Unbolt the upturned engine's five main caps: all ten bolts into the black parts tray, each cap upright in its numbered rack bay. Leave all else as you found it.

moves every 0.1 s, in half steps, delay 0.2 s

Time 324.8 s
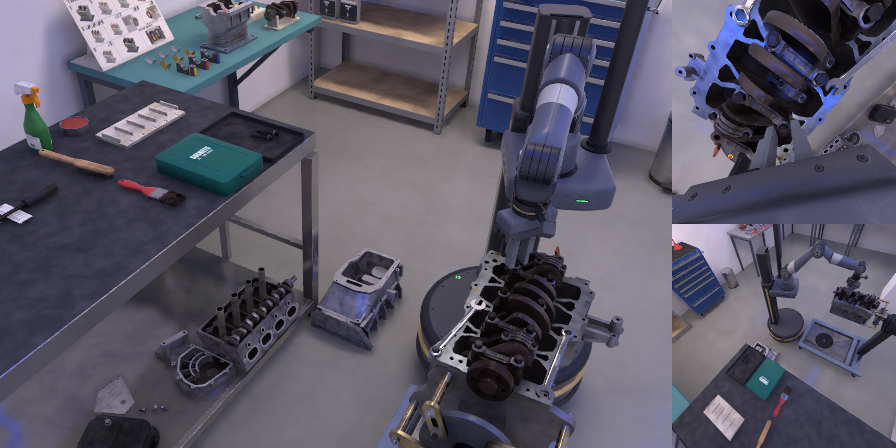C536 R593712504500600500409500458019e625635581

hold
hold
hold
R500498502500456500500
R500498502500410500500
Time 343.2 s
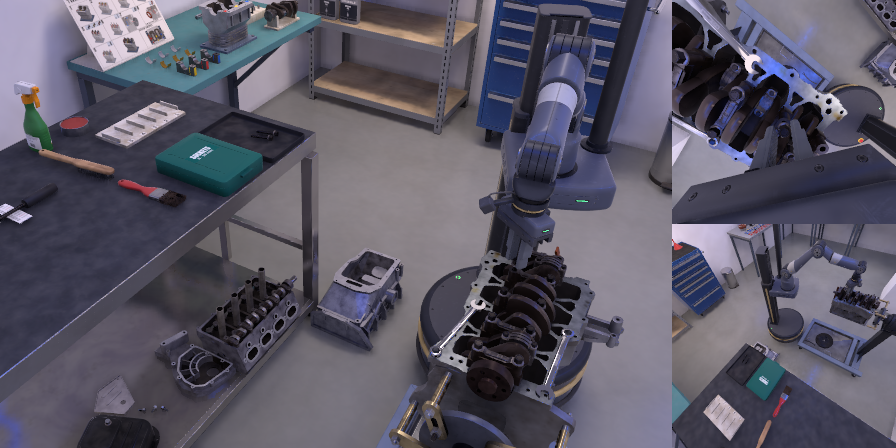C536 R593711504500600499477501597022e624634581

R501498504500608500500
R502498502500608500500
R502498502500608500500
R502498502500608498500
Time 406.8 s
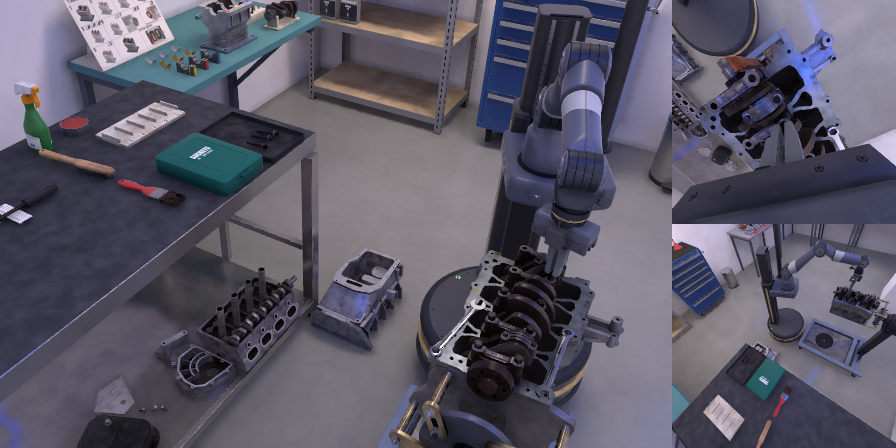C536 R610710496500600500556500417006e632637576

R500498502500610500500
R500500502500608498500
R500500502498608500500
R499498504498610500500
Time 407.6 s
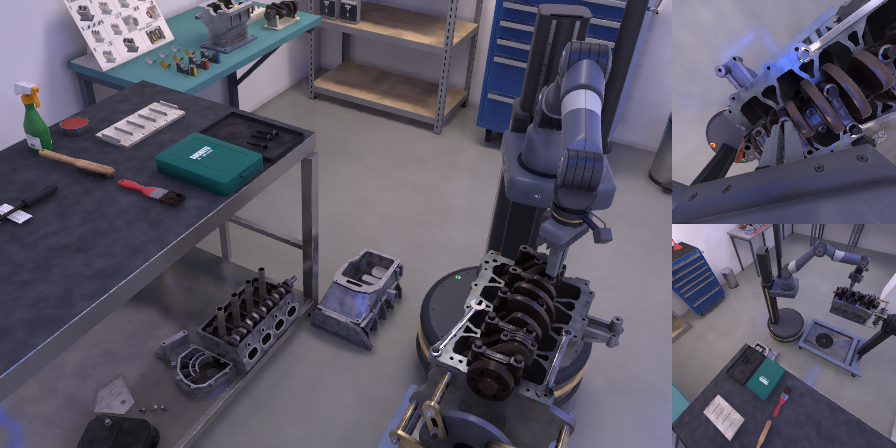C536 R610710496500600500414500449006e632637576

R500504502500564500500
R500508502
R500512502
R498514502500500500500
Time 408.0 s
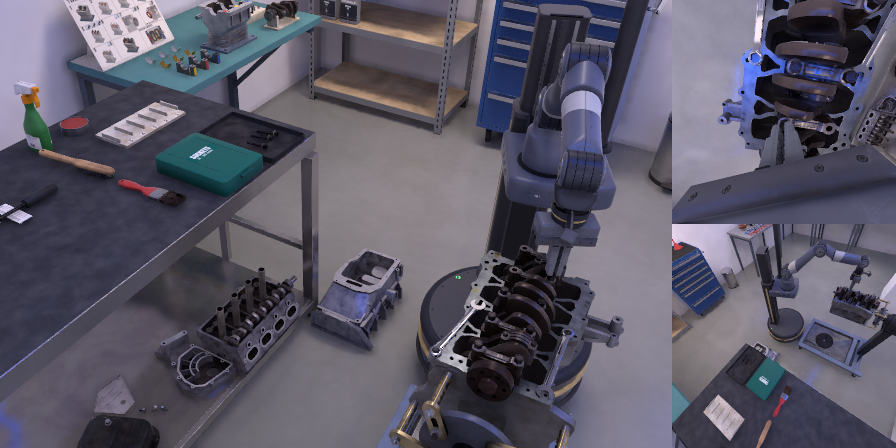C536 R610711496500600500400500506006e632637576

R498514502
hold
hold
R497514504500484500500
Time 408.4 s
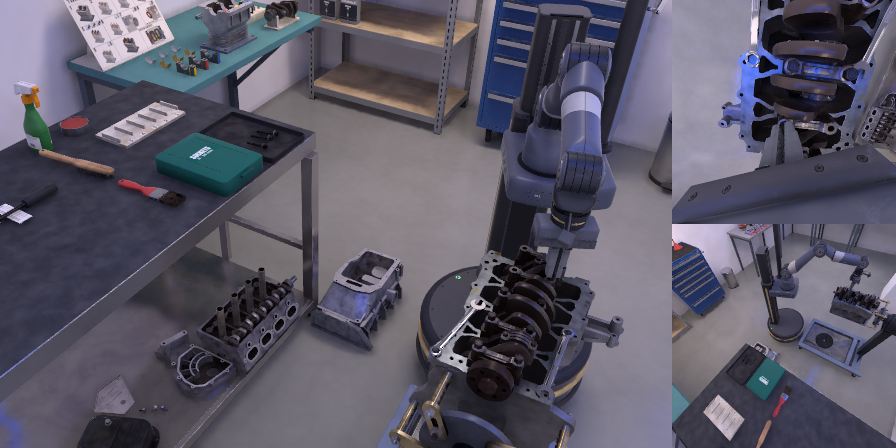C536 R610712495500600500400500506006e632637576

R497514504500464500500
R498514502502432500500
R498514502502404500500
R500514502502392500500
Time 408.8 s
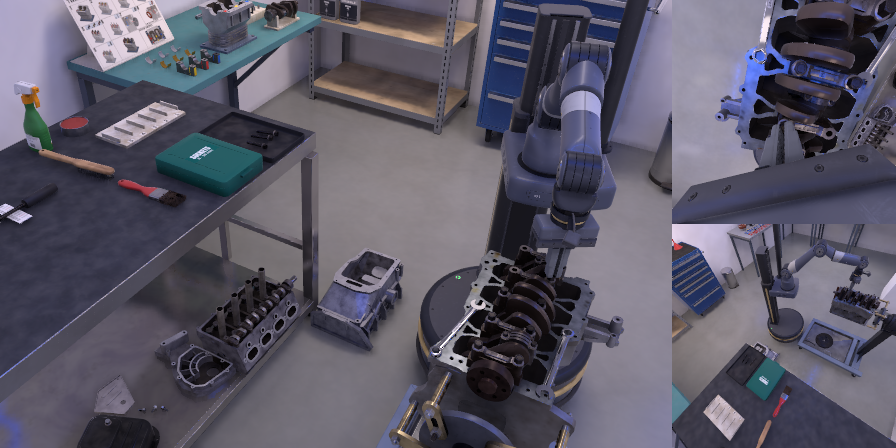C536 R610712495500600499402500479006e632637576

R500514502500390500500
R500514502500388500500
R500514502500386500500
R500514502502388500500
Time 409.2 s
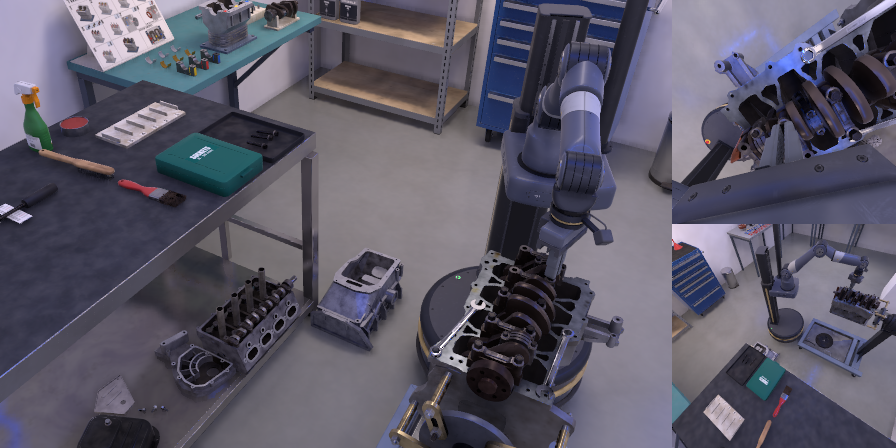C536 R609712496500600499456499410006e631637576

R502514502502388500500
R502514502500388500500
R502514502500386500500
R504514503502388500500
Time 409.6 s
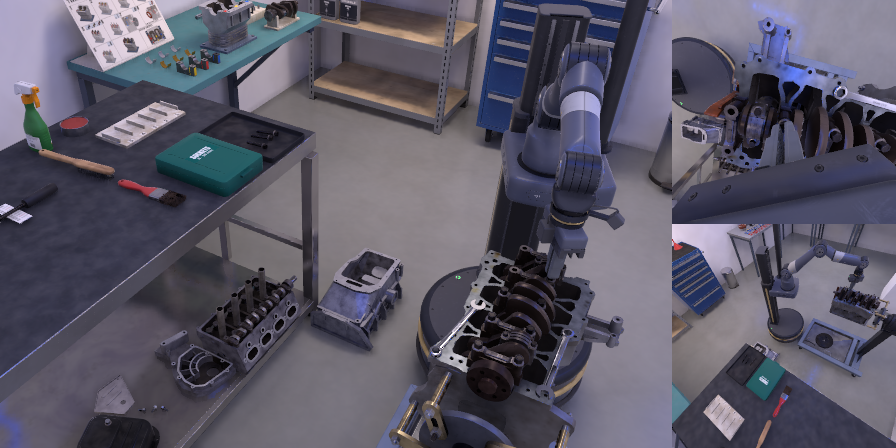C536 R609712496500600499526499403006e631637576

R504514503502390500500
R504514503502386500500
R504514503502386500500
R504514503502388498500
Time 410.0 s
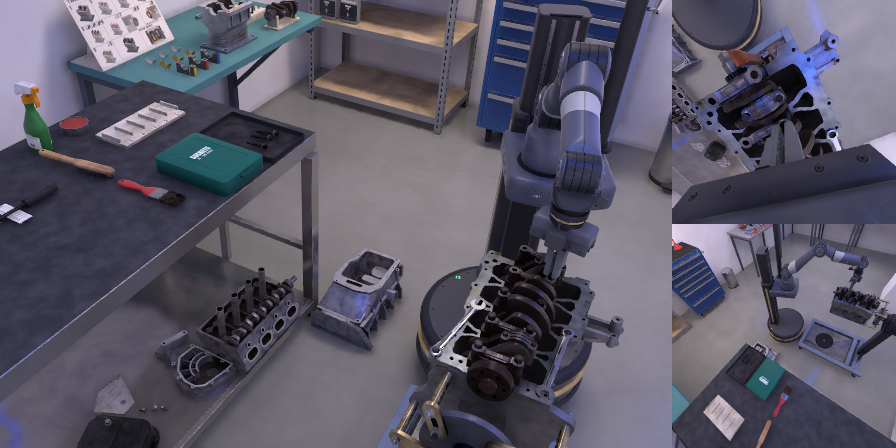C536 R609712495499600499588500453006e632637576

R503514504502390498500
R503514504502388500500
R503514504502388500500
R503514506502386500500
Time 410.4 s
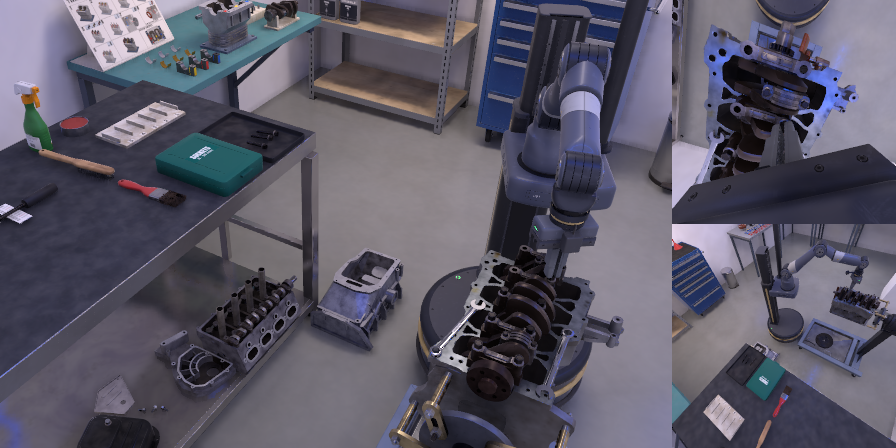C536 R609711495500600499595501532005e632637576

R503514506502388500500
R501514506502390500500
R501514506502390500500
R501514506502388500500
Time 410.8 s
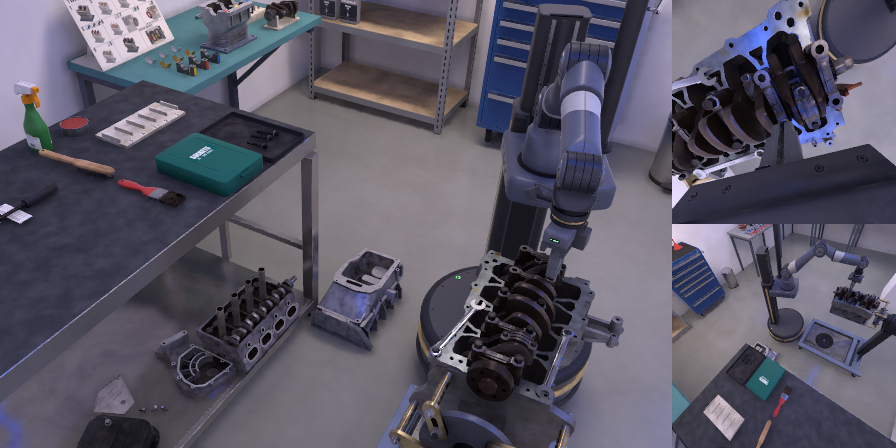C536 R609711495500600499541501591005e632637576

R501514506504388501500
R501514504504388501500
R501514504502388500500
R501514504500388500500
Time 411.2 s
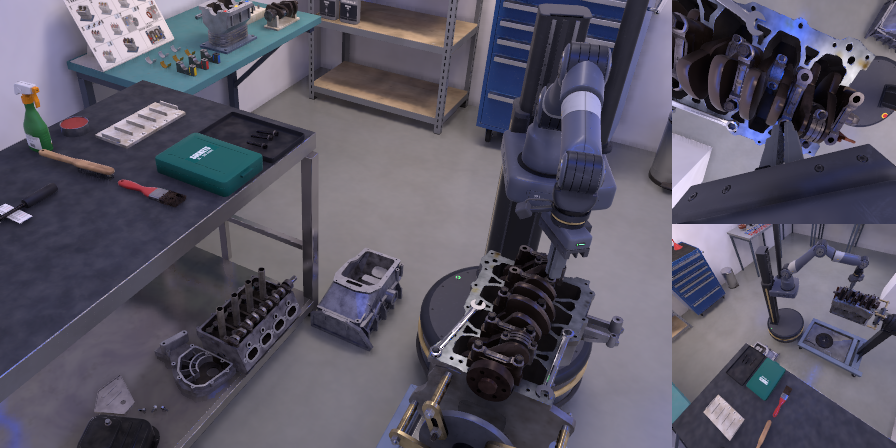C536 R610711495500600500461500592005e632637576

R499514504502396500500
R499514504502434500500
R499514504502474500500
hold
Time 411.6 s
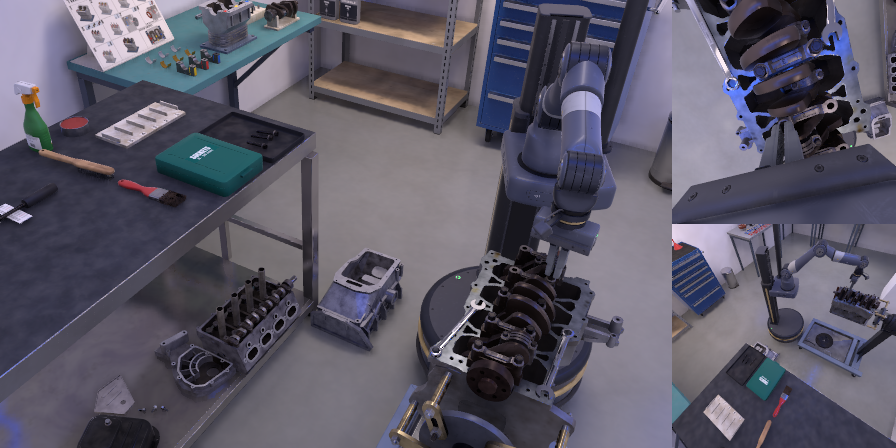C536 R610711495499600499412500547005e632637576

hold
R500502502
R500492502500502498500
R500490502500514498500
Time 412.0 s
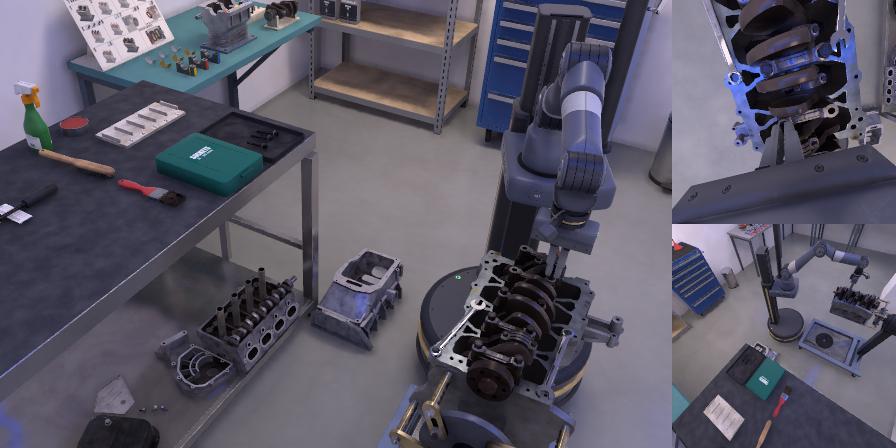C536 R610711495499600500411500545005e632637576

R497490504500534500500
R500496502500566500500
R500498502500594500500
R500500502500606500500
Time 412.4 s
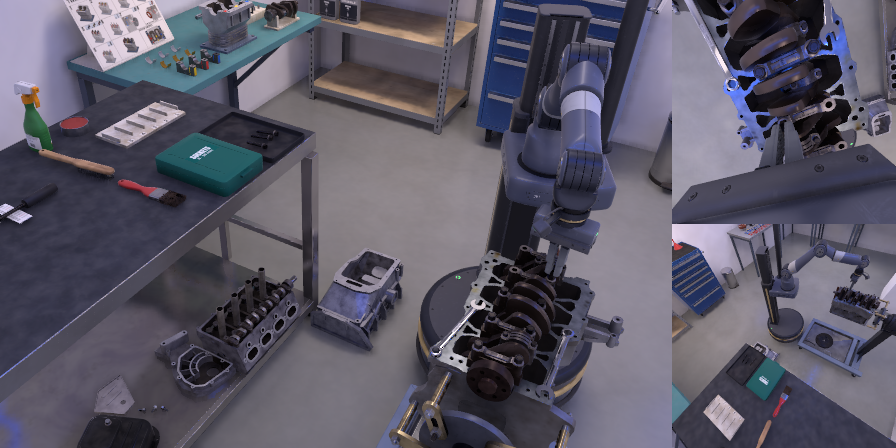C536 R609710495500600500426500568006e632637576

R501500504500610500500
R501498504500610500500
R500498502500610500500
R500498502500608500500
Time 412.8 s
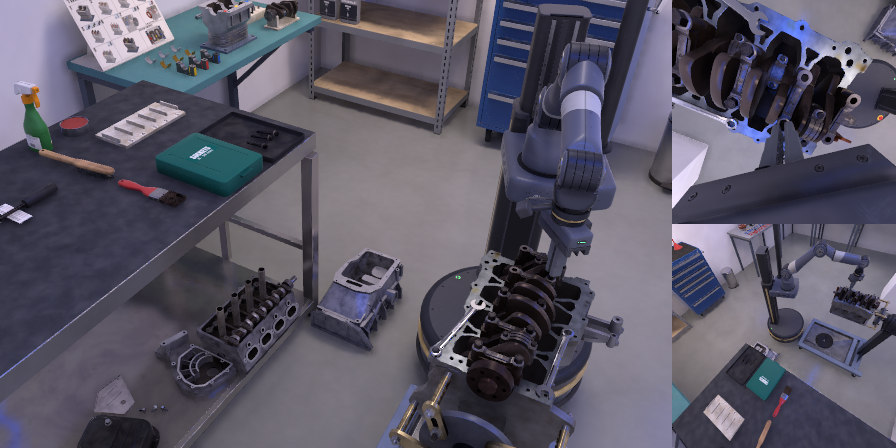C536 R610710496500600500498500600006e632637576

R500500502500610500500
R500498502500610500500
R500498502500608500500
R500500502500610500500
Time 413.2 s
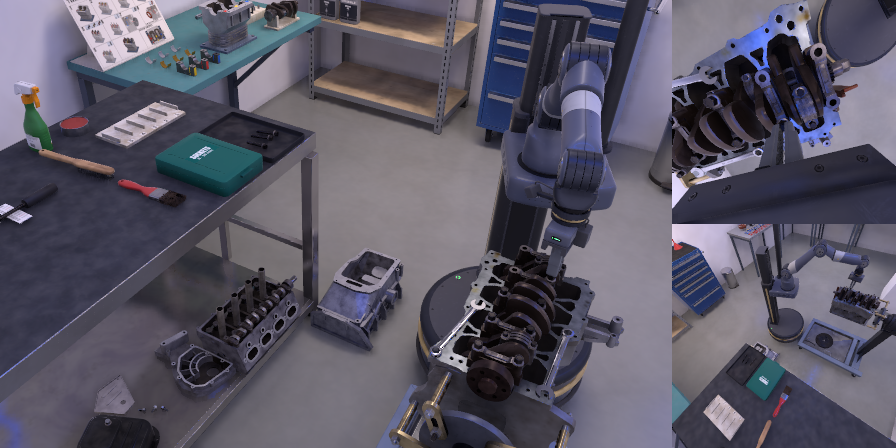C536 R610710495500600500572500570006e632637576

R499500504500610500500
R500498502498608500500
R500498502498610500500
R500498502500610500500
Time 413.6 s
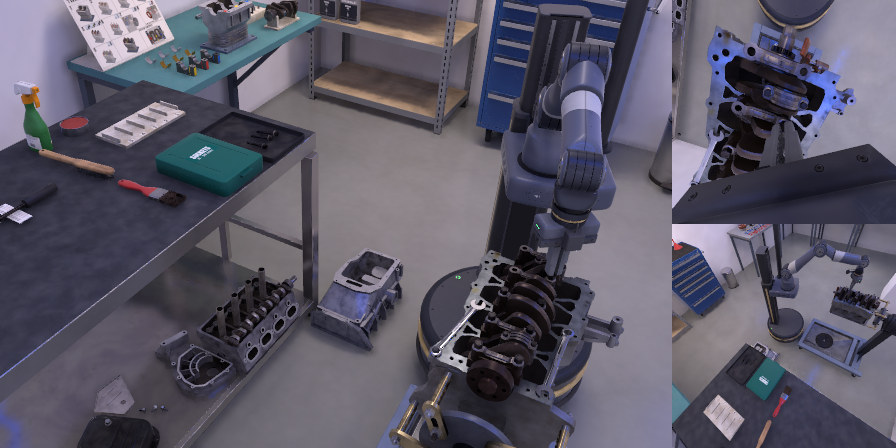C536 R610710496500600500600500495006e632637576

R500498502500610500500
R500498502500610500500
R499498504500610500500
R500498502498608500500
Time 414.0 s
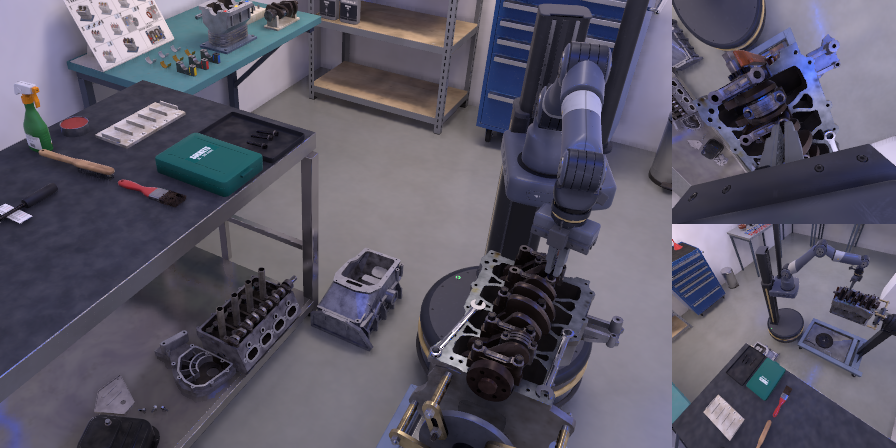C536 R610710496500600500564500424006e632637576

R500498502498610500500
R500498502500610500500
R500498502500608500500
R502500500498610500500
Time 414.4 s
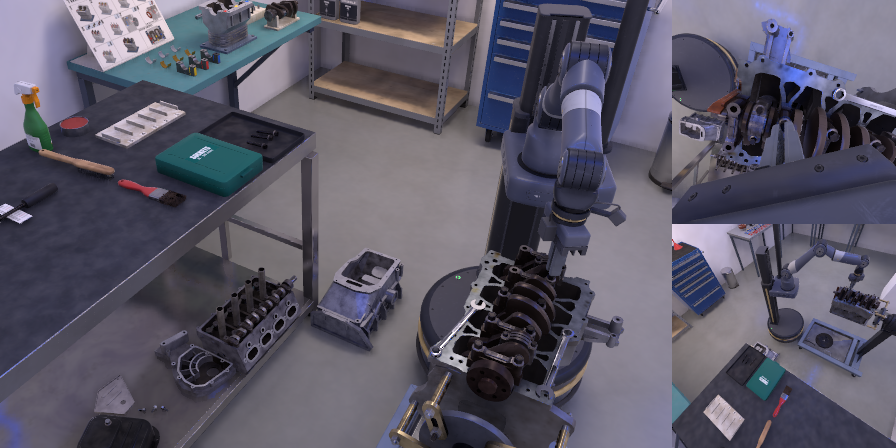C536 R609710496500600500489500401006e632637576

R502498502498612500500
R500498502500610500500
R500498502500608500500
R500500502500608500500
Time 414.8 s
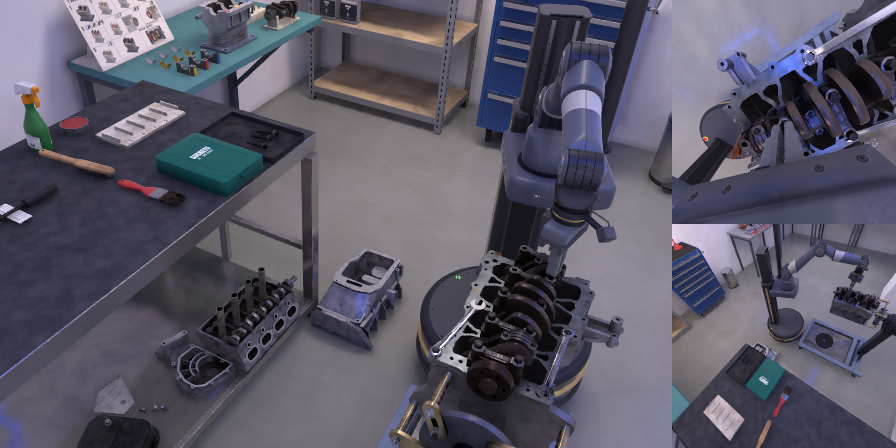C536 R610710495500600500419500441006e632637576

R500500502498602500500
R500504502498564500500
R500508502500522500500
R500512502500504500500
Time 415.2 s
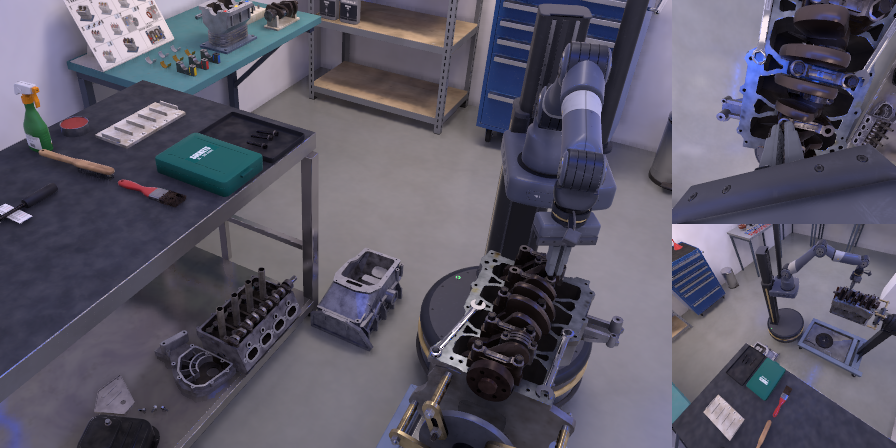C536 R610711495500600500400500504006e632637576

R500514500
R500514500
hold
hold
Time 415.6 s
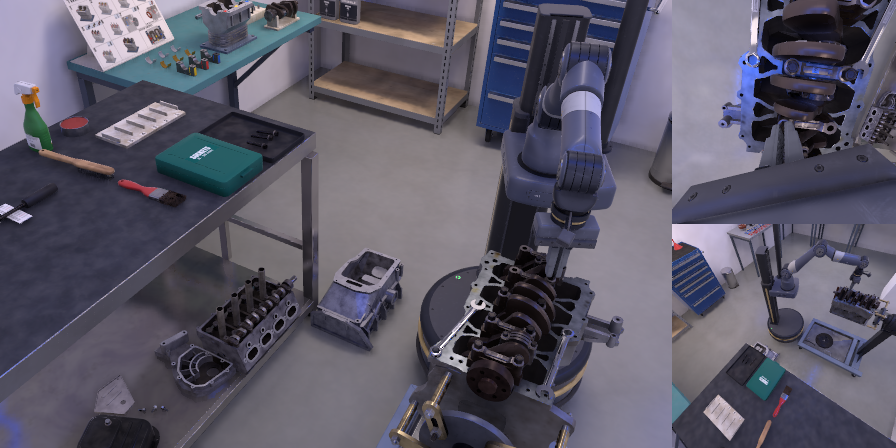C536 R610711495499600499400500507006e632637576

R500514502500484500500
R500514502500464500500
R500514502502432498500
R500514502502404498500
R500514502502390500500
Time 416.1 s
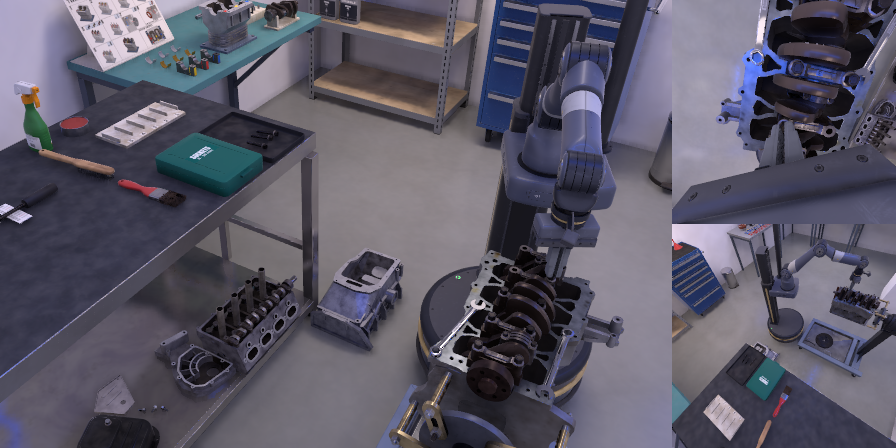C536 R609711495499600499401499488006e632637576

R500514500500388500500
R500514500500388500500
R500514500502386500500
R500514502502388500500
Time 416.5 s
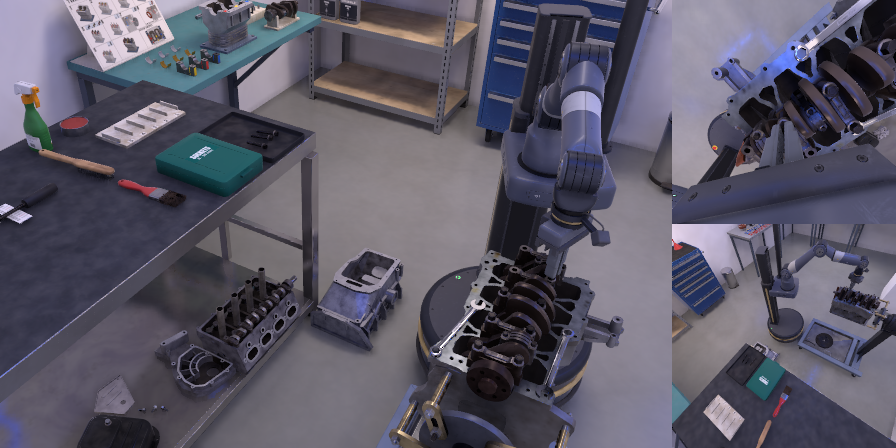C536 R609711495500600499438499421006e632637576

R502514502502390498500
R502514502502388498500
R502514502502388500500
R502514502500388500500
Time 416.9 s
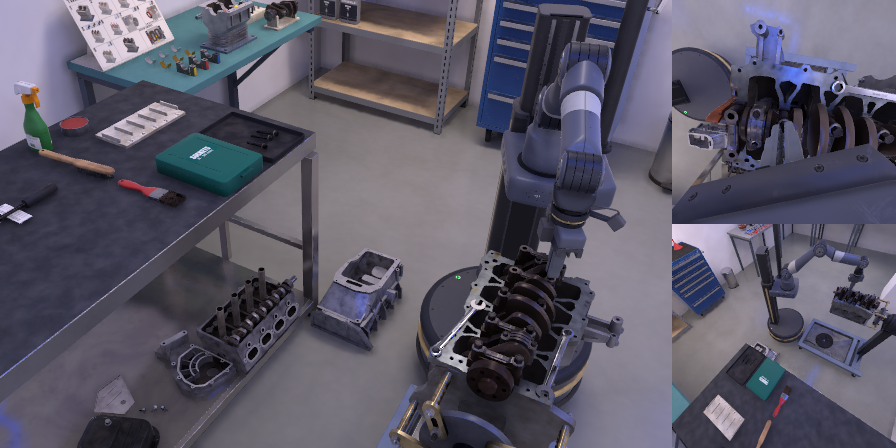C536 R609711495500600499526500403006e631637576

R502514502502388500500
R504514503502390500500
R504514503502388500500
R504514503502386500500
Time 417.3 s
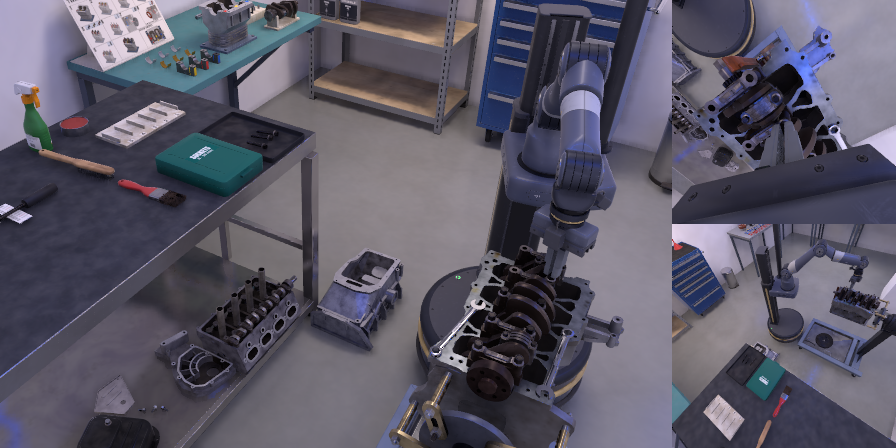C536 R609711495499600499583500444005e632637576

R503514504502388500500
R503514504502388500500
R504514503502388500500
R503514504502388500500
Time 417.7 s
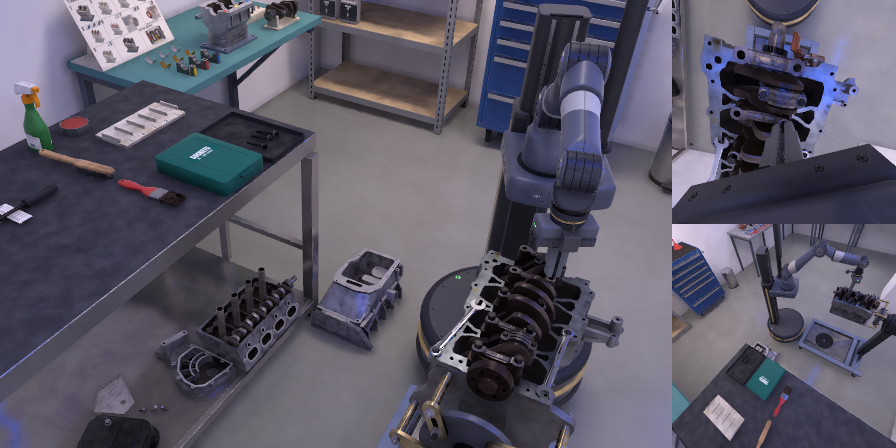C536 R609711495500600499597501523005e632637576

R503514504502386500500
R503514504502388500500
R501514504502388500500
R501514504502388500500
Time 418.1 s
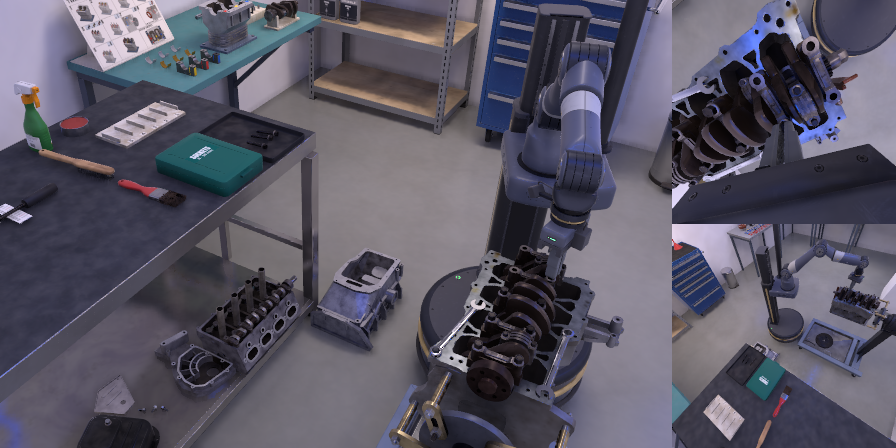C536 R609711495500600499550501587005e632637576

R501514504502388500500
R501514504502388500500
R501514506502388500500
R501514506502388500500
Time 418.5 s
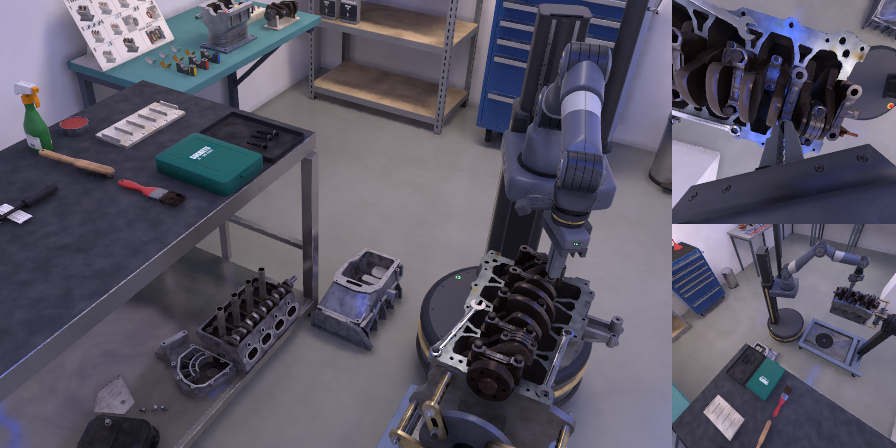C536 R609711495500600499471501596005e632637576

R499514504502396500500
R499514504502432500500
hold
hold
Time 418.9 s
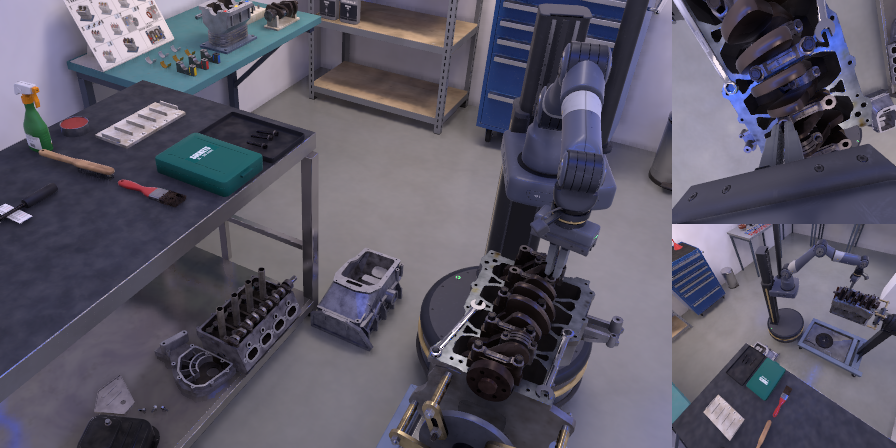C536 R610711495499600499413500549005e632637576

hold
R501502504
R501490504502502498500
R501488504500514498500
